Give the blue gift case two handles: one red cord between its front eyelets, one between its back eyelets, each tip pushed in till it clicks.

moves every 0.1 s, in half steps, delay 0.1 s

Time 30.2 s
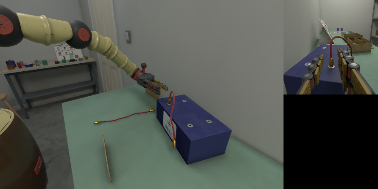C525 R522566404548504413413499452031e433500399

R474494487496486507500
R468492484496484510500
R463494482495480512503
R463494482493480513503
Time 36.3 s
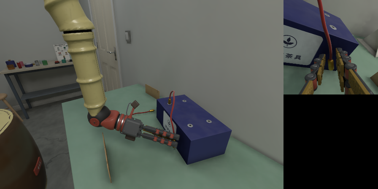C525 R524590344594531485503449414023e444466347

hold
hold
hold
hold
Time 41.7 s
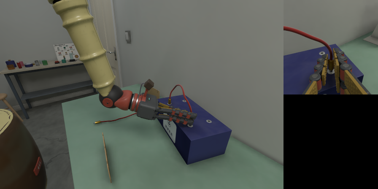C525 R538569348596528491491499400011e438452342

R497502497
R497502497
R497504497
R497504497
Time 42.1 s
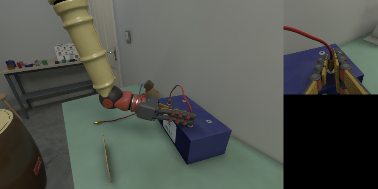C525 R538570348596528491491500400011e439452342

R497504497
R497504497
R497506497
hold
R497506497
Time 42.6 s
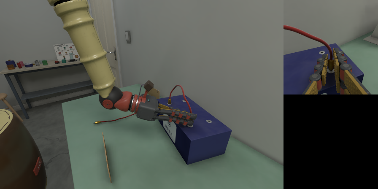C525 R538570348596528491491500400011e439453342

hold
R497508497
hold
R499508499
R499508499
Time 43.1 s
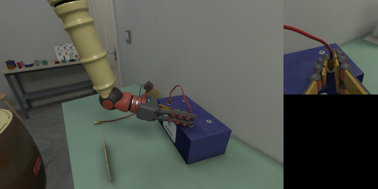C525 R538570348596527491491500400011e439453342

R499510499
hold
R497510497
hold
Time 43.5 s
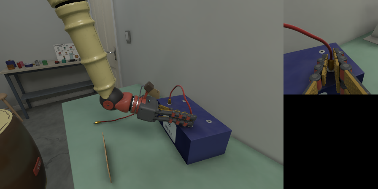C525 R538571348596528491491499400011e440454342

R497506497
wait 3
R497502497
R499500499
hold
R497498497
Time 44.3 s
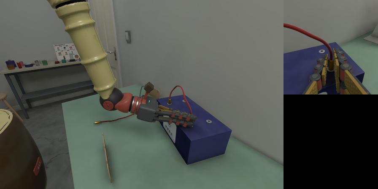C525 R538571348596528491491499400011e440454342

R497496497
hold
R497494497
hold
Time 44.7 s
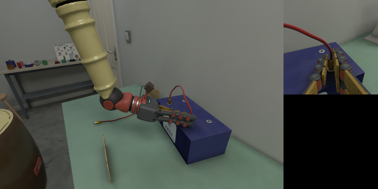C525 R538571348595528491491499400011e439453342

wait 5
R497494497500500500520
R497496497
hold
hold
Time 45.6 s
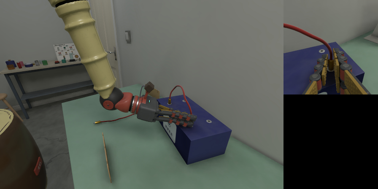C525 R538571348595528491491500400012e439453342

hold
hold
R494496500
R490494502
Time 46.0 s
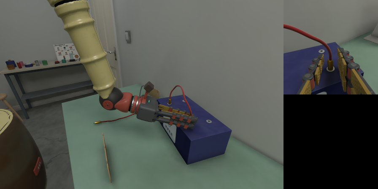C525 R538571348595528491491499400031e439453342

R483492501
R479488499
R477486498
R477486498
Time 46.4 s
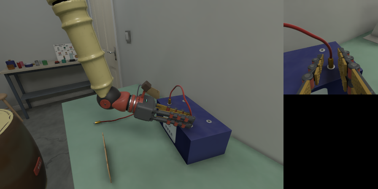C525 R535570348595529491491499400031e437451342

R479490499
R482492499
R484494499
R490494499
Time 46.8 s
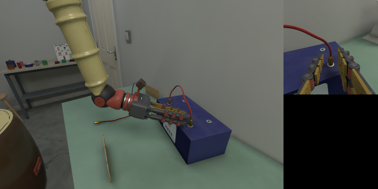C525 R531568349595529491491499400031e435449342

R494494500
hold
hold
hold
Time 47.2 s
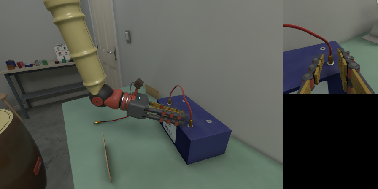C525 R530568349595529491491499400031e435449343

R490492499500502503500
R479488502500504506500
R465484505502508510500
R454484506502510513500
R447480510503512517500
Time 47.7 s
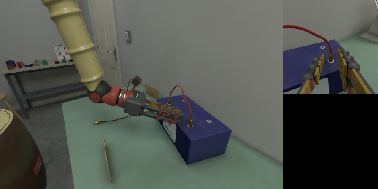C525 R526567349594532489488499401031e432445344

R438480514502514521500
R436482519504514523500
R436486522505512524500
R437492526505510524500
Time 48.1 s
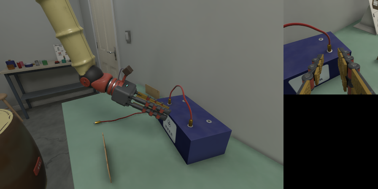C525 R513563353587546481479499402031e419433347

R437498529505510524500
R436502533507508525500
R436504536508506527500
R435504538508502527500
